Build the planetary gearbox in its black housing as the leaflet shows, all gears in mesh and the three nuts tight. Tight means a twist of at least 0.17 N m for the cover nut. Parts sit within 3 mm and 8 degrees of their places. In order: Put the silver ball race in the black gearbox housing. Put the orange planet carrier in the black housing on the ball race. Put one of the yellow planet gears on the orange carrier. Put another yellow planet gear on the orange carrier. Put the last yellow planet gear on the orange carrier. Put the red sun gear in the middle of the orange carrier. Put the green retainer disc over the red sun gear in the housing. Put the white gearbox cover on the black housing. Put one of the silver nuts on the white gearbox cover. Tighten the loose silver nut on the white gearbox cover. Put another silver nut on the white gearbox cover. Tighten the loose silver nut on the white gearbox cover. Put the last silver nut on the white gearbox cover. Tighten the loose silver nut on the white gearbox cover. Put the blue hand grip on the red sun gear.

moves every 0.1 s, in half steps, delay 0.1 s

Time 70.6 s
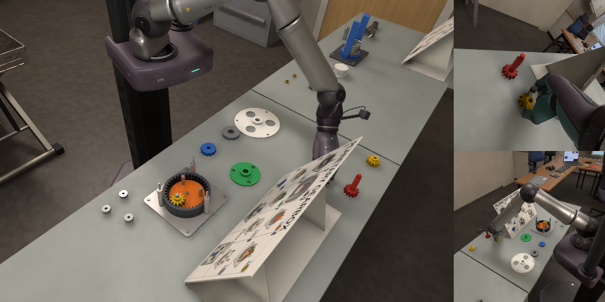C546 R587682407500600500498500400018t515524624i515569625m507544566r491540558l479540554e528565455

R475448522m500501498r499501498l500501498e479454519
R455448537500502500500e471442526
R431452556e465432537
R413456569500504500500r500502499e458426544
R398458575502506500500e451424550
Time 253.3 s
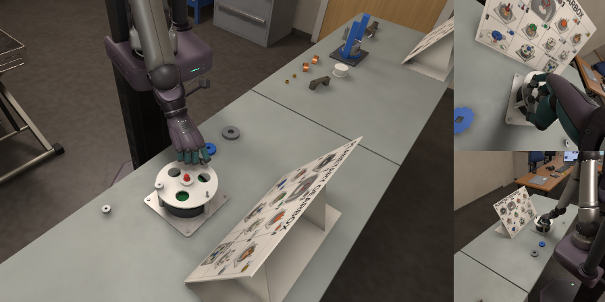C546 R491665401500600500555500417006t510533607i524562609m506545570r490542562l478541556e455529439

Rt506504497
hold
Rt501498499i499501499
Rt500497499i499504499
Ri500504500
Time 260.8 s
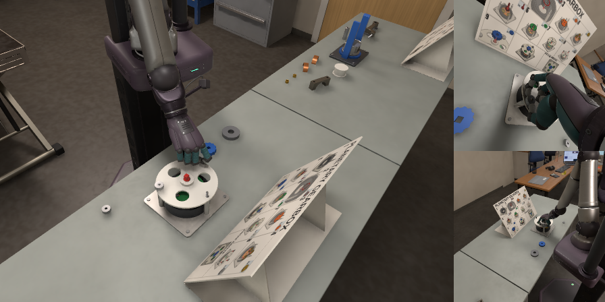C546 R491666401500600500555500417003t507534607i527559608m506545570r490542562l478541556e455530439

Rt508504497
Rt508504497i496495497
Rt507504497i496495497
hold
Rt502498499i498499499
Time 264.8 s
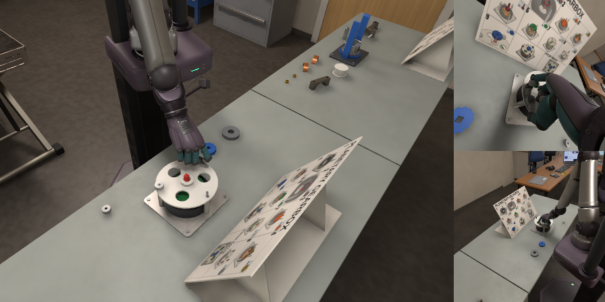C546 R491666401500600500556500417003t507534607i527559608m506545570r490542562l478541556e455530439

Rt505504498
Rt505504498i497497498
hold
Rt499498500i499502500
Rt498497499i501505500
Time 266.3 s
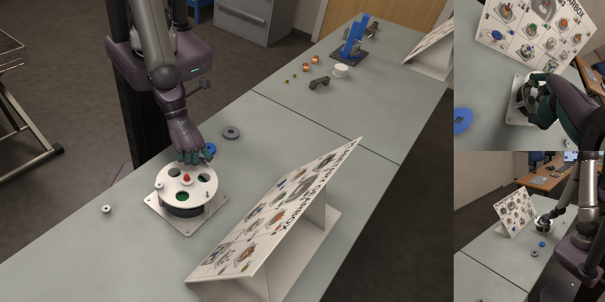C546 R491666401500600500555500417003t505533606i528558608m506545570r490542562l478541556e455530439

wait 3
Ri498497498
hold
hold
Rt505505498
hold
Rt502503498i499498498
Rt499499499i501502499
Rt498497500i503505500
Rt500496500i502505501
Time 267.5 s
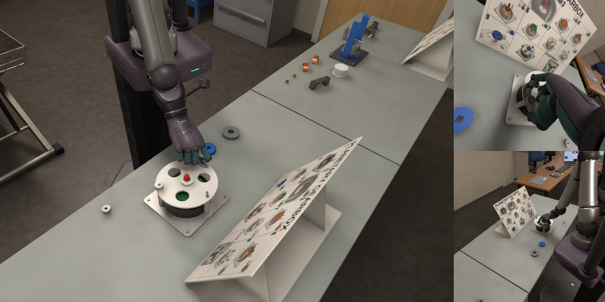C546 R491666401500600500556500417003t506534606i527560608m506545570r490542562l478541556e455530439

R500500500t504496500i497505501
Rt509497500i492504500
Rt510498500i490503500
Rt499500500i501500500
Rt501499500i499501500m500499502r500499501l500499501
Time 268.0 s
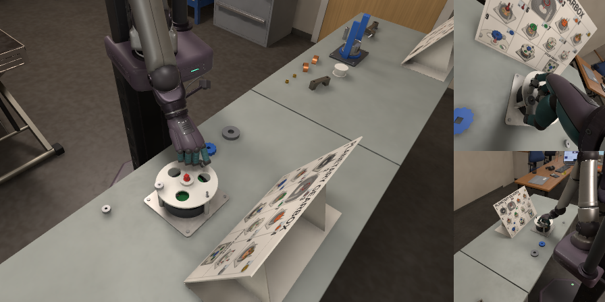C546 R491666400500600500555500417013t514528606i521567609m506545570r490542562l478541556e455530439

Rt503498500i497501499m500499504r500500502l501498503
hold
Rt503505500i497494499r500499503l500499503
Rt501505500i499495500
Ri500495500l500500501
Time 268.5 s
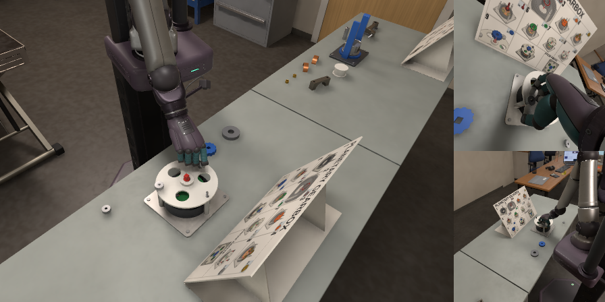C546 R491666400500600500555500417013t517527606i518567608m506544574r490541565l479539559e455530438

Rt500498500i500499500
Rt501506496i502491495m500500499r500500498l501501499
Rt502516492i504483490m500500497r500500497l501500497
Rt503522488i505478486l501500497
Rm500500497r500500497
R498498498500510500500t504523487i498480487m500500497r500500497l501500497
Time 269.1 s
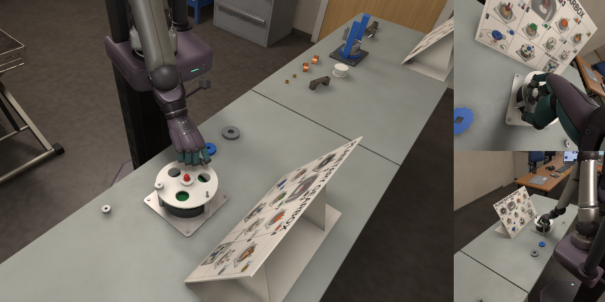C546 R491666401500600500556500417006t517531606i524560607m506544571r490540564l479539557e455530438

R489498495500526500500t501518490i503481488m500500497
R484498498500540498500t500511495i503483490m500500497r500500497l500500498
R484498498500550498500m500500497l500500498
R484500498500554500500t501512493i504482489m500500497r499501497l500500498
R484500500500554500500t501514491i504480487m500500497l500501498
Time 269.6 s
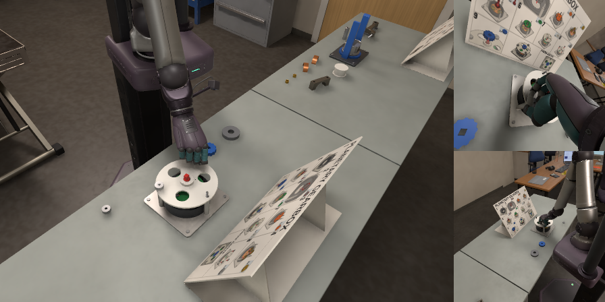C546 R493666401500600500541500409000t520544602i520554606m507544567r491540559l479539554e463529441

R482502501500554500500t501515490i504480487
R482502503500554500500t501516489m500501498r500501499l500501499
R480504503500552500500i504480487r500501499l500501499e549504517
R480504505502548500500t501517488m500501499r500501499
R480504505502544500500r500501499l500501499
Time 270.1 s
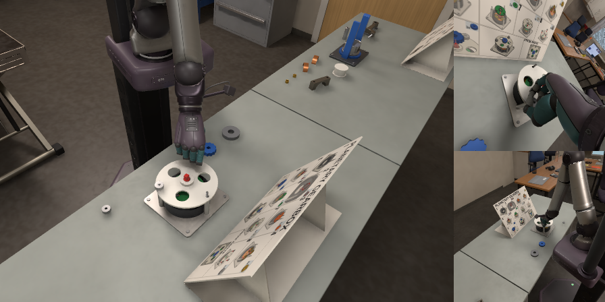C546 R493665400500600499506499400000t520543603i520552606m507545563r490541557l478541552e477528446

R496500501500498500500i504480486r500501499
R496500501r500501499
Rt501518487
Rt502519487i505480485
Rt502519486
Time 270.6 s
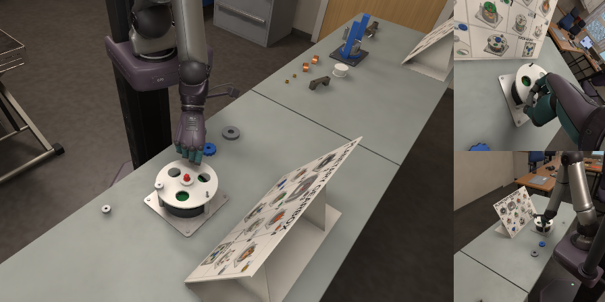C546 R493665400500600499500499400000t520543604i520551607m507545563r490543556l478542551e479528448

R498500500t502520486i505480484
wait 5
R498498500
hold
hold
Rt502518487i505481485
Rt500508495i502493493m500500503r500499503l501499503
Rt498491501i499510499m500497506r500498508l501498507
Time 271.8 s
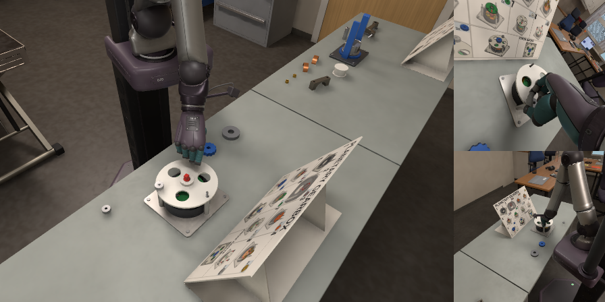C546 R493665400500600499500499400000t519543605i519551607m507545563r490543556l478542551e479528448

Rt498483501i498519501m500500507r500498506l500499505
Rt498481503m500500505l500499503
Rm500501506r500500502l500500502
hold
Rr500500502l500500502
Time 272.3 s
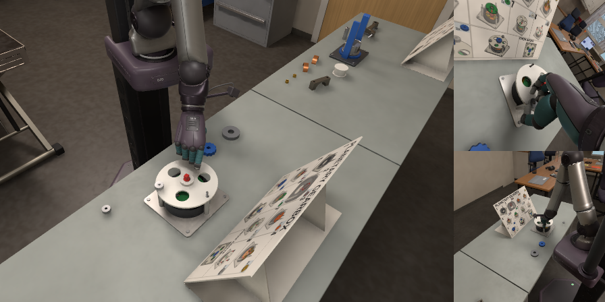C546 R494665400500600499500499400017t517525606i517570608m507544571r490540563l478539557e479528448

Rr500500502
hold
R494500503500494500500l501500501
R488502502500480500500
R482504501500464500500
R480504499502454500500
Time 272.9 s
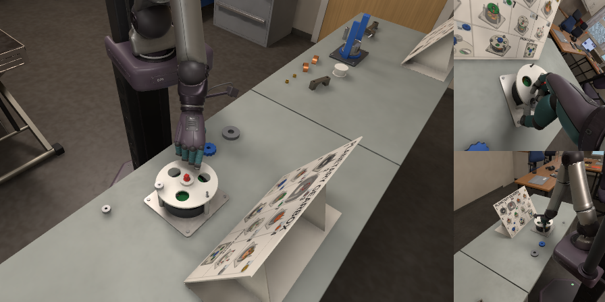C546 R493665400500600499504499400019t517524607i517570608m507544574r490541566l479539560e478528447

R482502499502450498500
R488500500502450498500
R492500501502450498500
R496500501500450500500
R496498501500456500500
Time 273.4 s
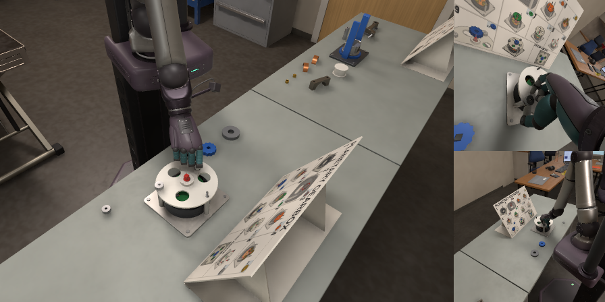C546 R490666400500600500537500407019t517524607i517570608m507544574r490541566l479539560e463529441

R496498501500470500500
hold
hold
hold
hold
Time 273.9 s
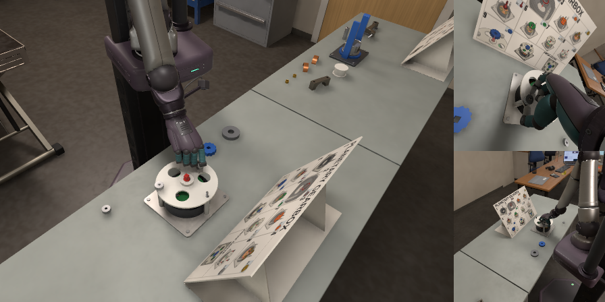C546 R490665400500600500555500417019t517524607i517570608m507544574r490541566l479539560e454529439

Rt500504500i500496500
Rt500505500i500495500
Ri500495500
Ri501495500
Rt501501500i501495500
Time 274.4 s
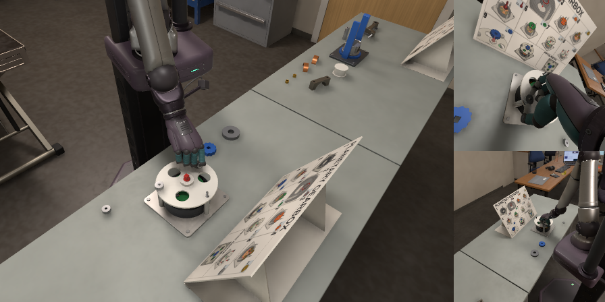C546 R490665400500600500555500417011t517529607i517565608m507544574r490541566l479539560e454530439

Rt501502500i500500499
hold
R498500502500512500500t500506497i501492496m500499499r500500499l500500499
R500500502500530500500t501514493i503482492m500500497r500500497l500500497
R501500504500542500500t502521488i505477486m500500497
R499498504500550500500t503522488m500500497r500500497l501500497
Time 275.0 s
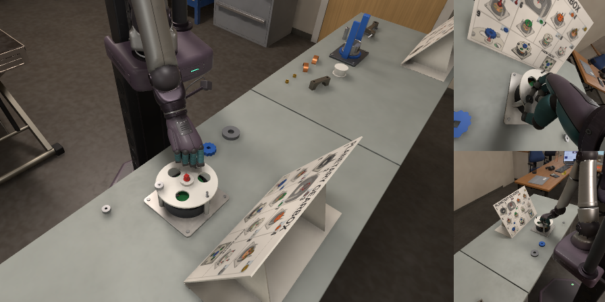C546 R490666400500600500547500412008t517530606i518562607m507544572r490541564l479539558e457529439

R499500504500552500500t504523487i505477486m500500497r500500497
R499500504500552500500m500500497l500500498
R499500504500552500500m500500497r500500497l500500498
R499500506500552500500
R499500506500548500500t506523486i505476485m500500497r500501497l500501498
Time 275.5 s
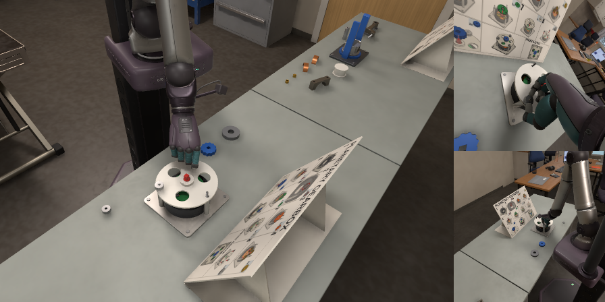C546 R490665400501600500513500401008t514531607i518563608m507544567r490540560l479540554e471528444

R499502504500544500500
R499502504500540500500i505476484m500500497l500501498e545506520
R501502504500538500500m500501498r499501498
R501502504500532502500
R501502504500524502500
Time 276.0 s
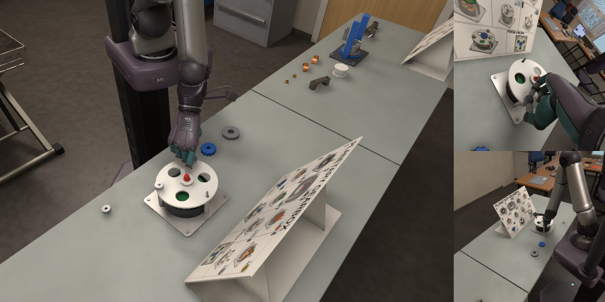C546 R490665400501600500483500401008t513531607i518562609m507544563r490542557l478541552e482529449

R501502504500518500500t508523485i505477484r500501499l500501499
R501502504500514500500
R501502504500514500500
R500502502500514500500
R500502502500514500500
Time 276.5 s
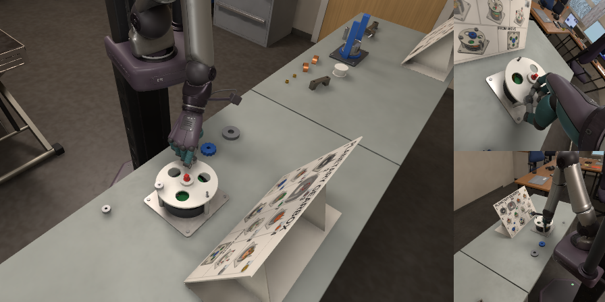C546 R490665400500600500472500404008t513531607i518563609m507545563r490543556l478542551e486529451

R500502502500512500500
R500500502500512500500
R500500502500514500500
R498500500500500500500
hold
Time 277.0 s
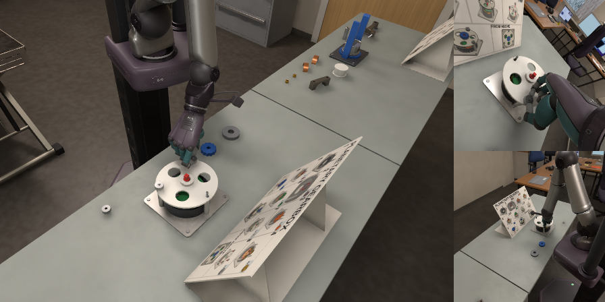C546 R490665400500600500464500407008t513531607i518563609m507545563r490543555l478542551e487530452

hold
Rt509523485i505477485m500500499
hold
Rt508521488i504480488
Rt503509496i502491496
Rt499499500i500501500m500500501
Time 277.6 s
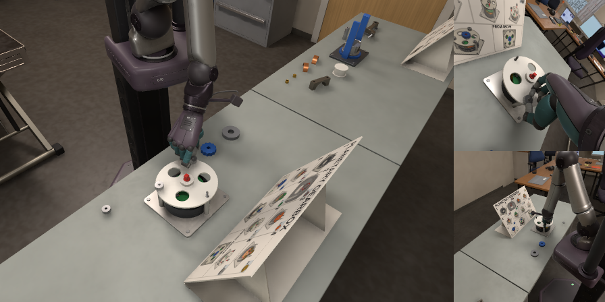C546 R489665400500600500467500406008t515531607i518562609m507545562r490543555l478542551e487530452

Rt499497500i499503500
Rt499495500i499505500
Rt501491501i499509499m500499504r500500503l500499503
Rt502494500i499506499m500500506r500499504
Rt503498499m500500506r500498507l501498506
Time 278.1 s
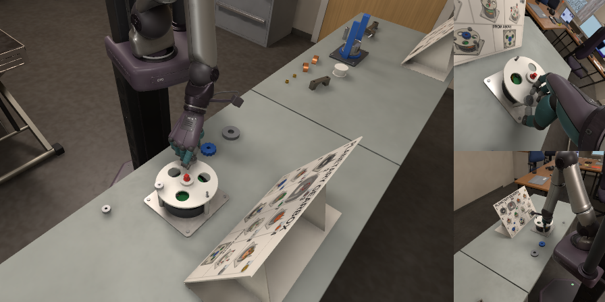C546 R490665400500600500466500406019t514523608i517570608m507544566r490542557l478541552e487530452

R498498502m499500506r500499504l500499503
Ri500499500m499499505r500500504l500500503
Rr500500502l500500502
Rr500500502
Rr500500502
Rl501500501
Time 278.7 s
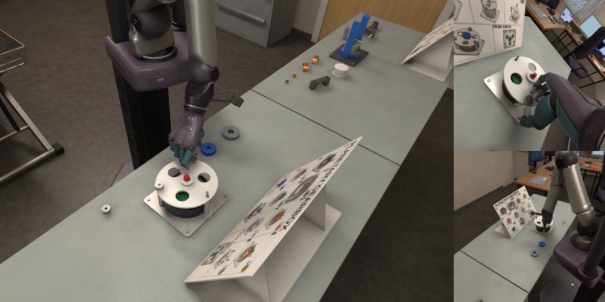C546 R490665400500600500466500406019t516523606i517570608m506543574r490541565l478540558e487530452

Rr500499501
Rr500499501
Rl500499501
R496498499
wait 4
R496482501
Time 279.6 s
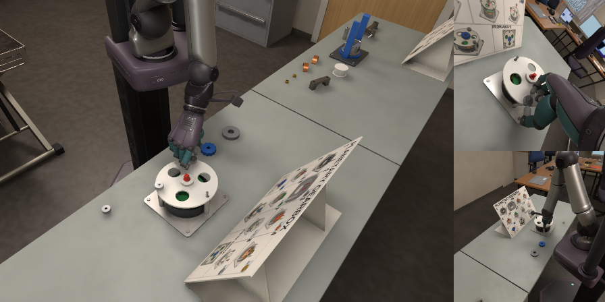C546 R490665400500600500466500406019t517523606i517570608m506543574r490540566l479539560e487530452

R492464499
R477456491500498500500
R461460481500496500500
R437468469500494500500
R417476459500492500500
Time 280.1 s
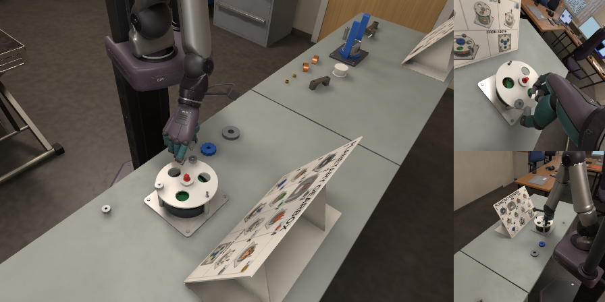C546 R486659398500600500467500405019t517523606i517570608m506543574r490540566l479539560e481526456

R400486452500490500500
R392496449500488500500
R387504446500486500500
R385510442500486500500
R385518442500484500500
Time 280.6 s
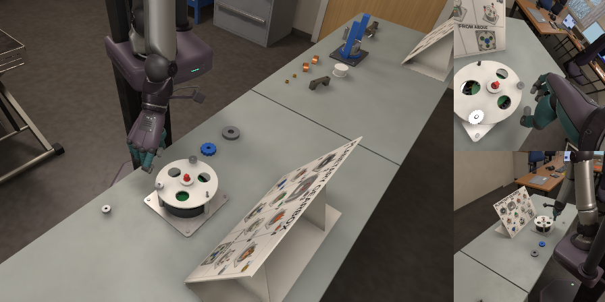C546 R465657388500600500475500403019t517523606i517570608m506543574r490540566l479539560e470525452

R385528442500484500500
R389540445500486500500
R398548448500488500500
R415558456498490500500
R432564465498492500500
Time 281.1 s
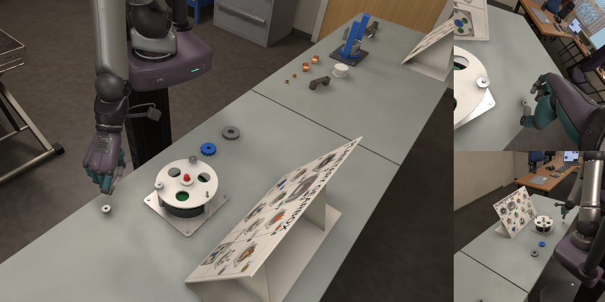C546 R443664376500600501485501401019t517523606i517570608m506543574r490540566l479539560e447530438

R456564478498494500500e424556450
R476556487e446548459
R489536494e468532472
R498518498e486516486
Re495506495
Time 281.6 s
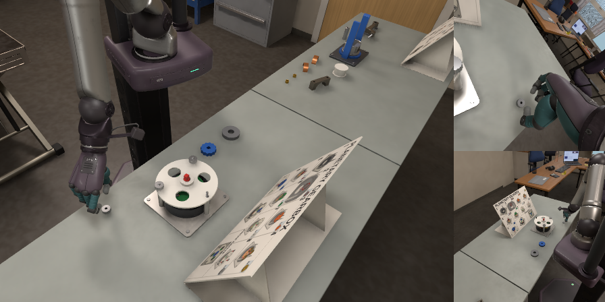C546 R436676371500600500489500401019t517523606i517570608m506543574r490540566l479539560e432541429

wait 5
R501498504
hold
hold
hold
R500512502
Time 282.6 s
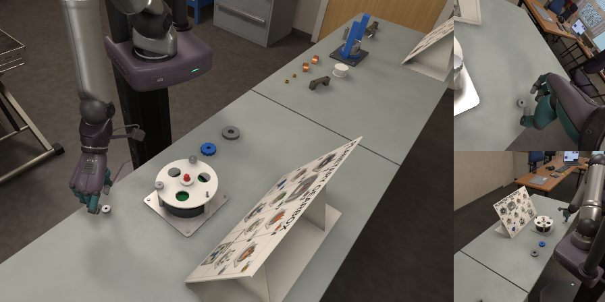C546 R436676372500600500488500401019t517523606i517570608m506543574r490540566l479539560e432541428

R500526502
R500538502
R498540502
R498534502
R500528502
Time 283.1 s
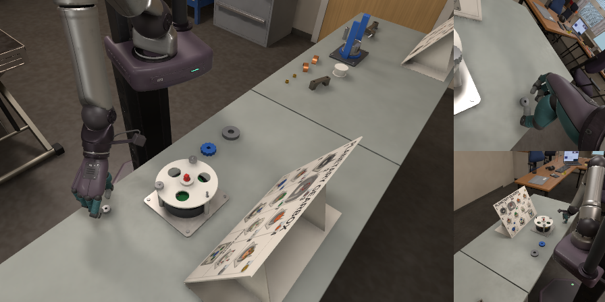C546 R436681372500600500488500401019t517523606i517570608m506543574r490540566l479539560e430545424

R500522502
R500514502
R500508502
hold
hold
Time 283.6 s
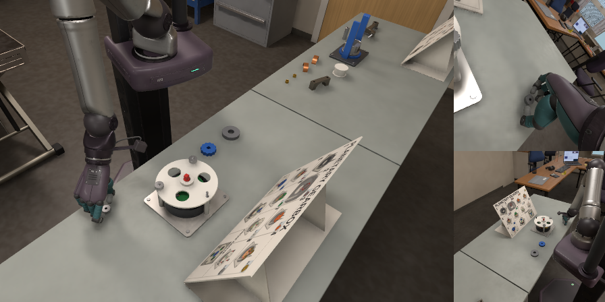C546 R436686372500600500488500401019t517523606i517570608m506543574r490540566l479539560e429549421

hold
Rt501505500i501495500
hold
Ri501495500
Ri500495500
Rt500501500i500495500
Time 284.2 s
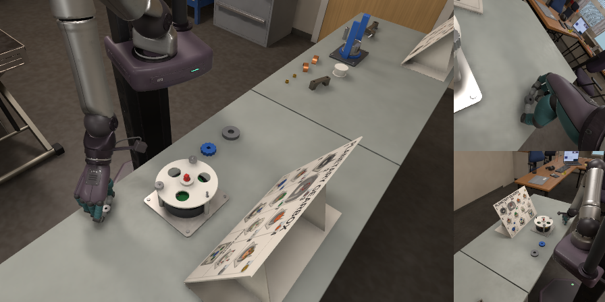C546 R436686372500600500488500401011t517528606i518565608m506543574r490540566l479539560e429549421

Rt500502500i500497500
Rt500500499i500499499
Rt500502499i501497498m500500499r500501498l500501498
Rt500505498i501494497m501500497r500500497l501500497
Rr500500497l501501497
Rt501506498i501493498m500500497r500500497l501501497
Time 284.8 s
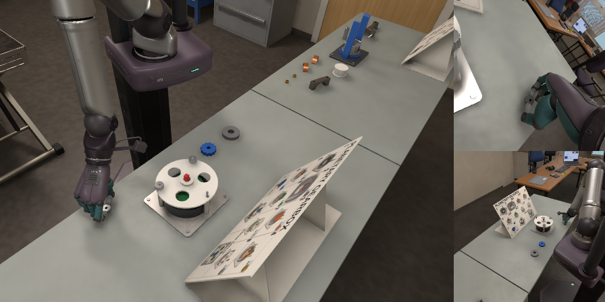C546 R436686372500600500488500401009t517529606i518563607m506543572r490540564l479539558e429549421

Ri501492497m500500497r500500497
R500494502500498500500m500500497r500500497l500500498
R498474502m500500497r500500497l500500498
R501448504500496500500
R517420504500490498500m500500497r500501497l500501498
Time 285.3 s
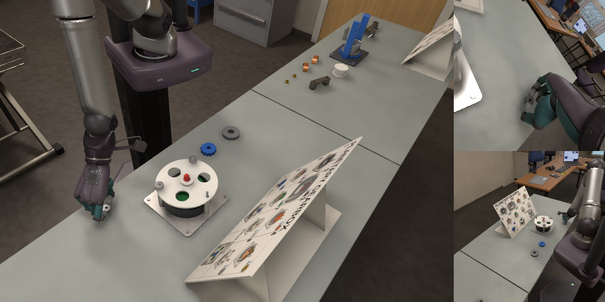C546 R436685372500600500489500401008t518530607i518562608m507543567r490540560l479540554e429548422

R537404505500482498500
R567398502500472500500
R593402501500466500500m500501498r499501499l500501499
R615416500500460500500
R625430500500458500500
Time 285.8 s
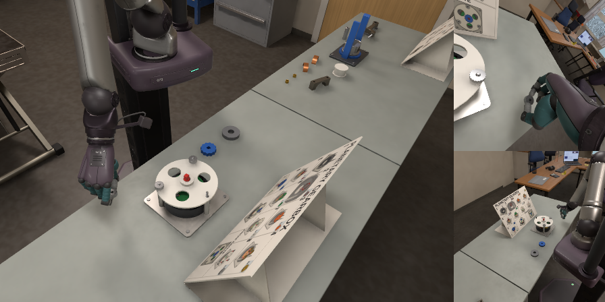C546 R445667372500600500503500400008t518530607i518562608m506544564r490541557l478541552e434535435

R634446501500454500500t499506497m500501499r500502499
R640458502500454500500
R644468501500454500500
R644476501500458498500
R636484503500462498500
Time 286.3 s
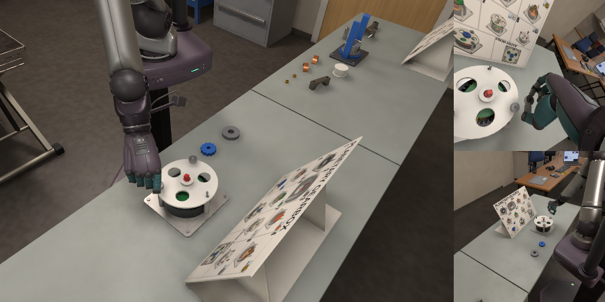C546 R472656371499600500534500406009t517530606i518563608m506545562r490543556l478542551e442530440

R624492502500468498500
R605506501500476500500
R585520500500482500500
R555530500
R527534502500494498500
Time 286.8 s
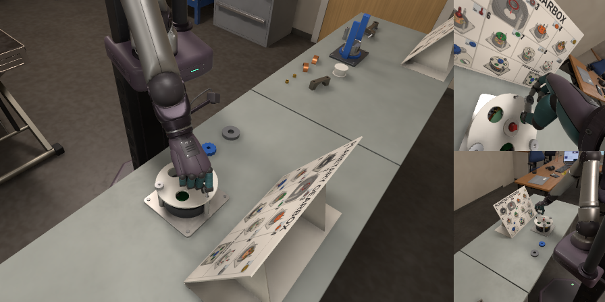C546 R497655371499600500554500416009t517530606i518563608m506545562r490543556l478542551e451532436

R507526503
hold
hold
hold
R500498502
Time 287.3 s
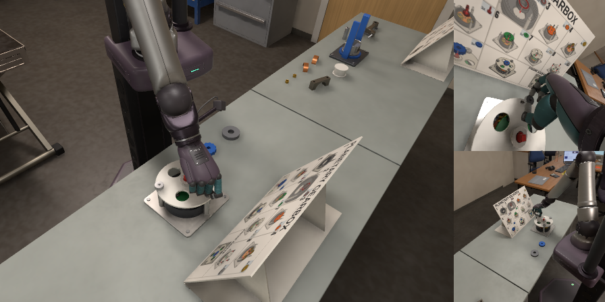C546 R501660371500600500556500417009t517530606i518563608m506545562r490543556l478542551e453535431

hold
R500500502
R501502504
R501504504
R501504504
R500506502
R498508502
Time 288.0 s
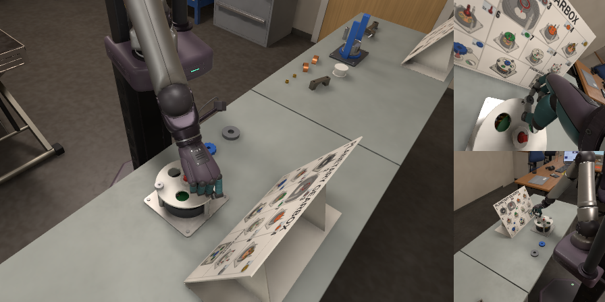C546 R501661371500600500556500417009t517530606i518563608m506545562r490543556l478542551e453535431

R498510500
R498512500
R500514500
R500512500
R500512500
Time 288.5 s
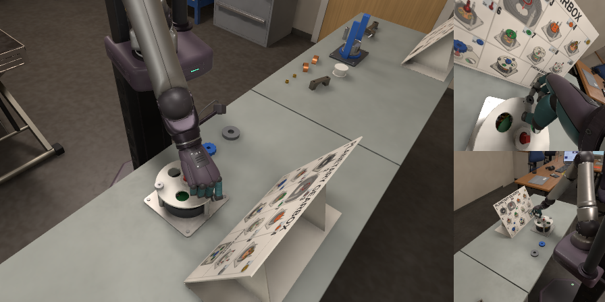C546 R501663371500600500556500417009t517530606i518563608m506545562r490543556l478542551e454536429

R500510502
hold
hold
hold
Rt500503499i500498499m500500501r500500501l500500501
Rt500498500i500504500m500500502r500499502
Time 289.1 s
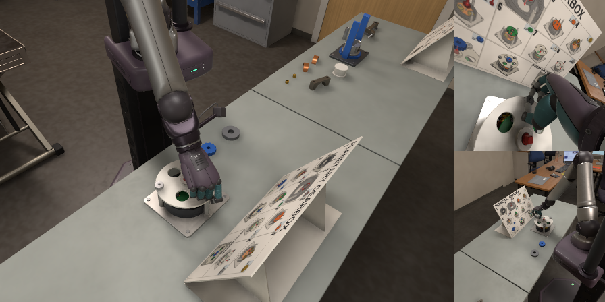C546 R501665371500600500556500417009t517530607i518563608m506545562r490543556l478542551e454538428

Rt499497500i501505500m500500503r500499502l500499502
Rt495498500i505503500r500499502l501499502
R500500500t490501500i509499500m500500502r500500502
Rt488503500i511496500m500499502l501500502
Rt492504500i508495500r500500501
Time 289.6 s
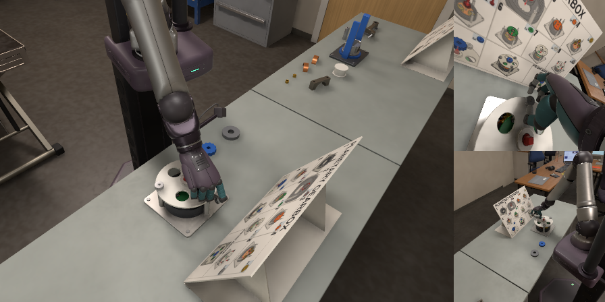C546 R501665371500600500556500417013t509528607i525566608m506545566r490542559l479541554e454538427

Rt498505499i502494499m500500502r500500501
Rt503507499i497493498r500500501
Rt506508498i495492498l500500501
Rt506506499i496495499r500500501
hold
